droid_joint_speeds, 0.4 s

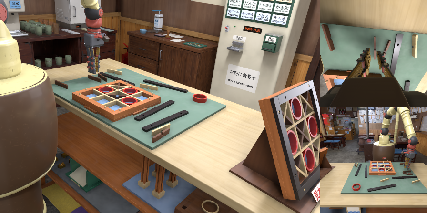R joints -21 19 43 83 0 35 -77, 561 200 78, -1 -1 -100, 99 14 -1, 22. Torso joints 282. Base. Camera -249 -889 507, 71 56 -42, 65 -76 8

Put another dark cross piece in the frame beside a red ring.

[-0.02, 0.08, 0.01, -0.06, 0.00, -0.03, 0.06, 0.84, 0.000, 0.000, 0.000, 0.000]
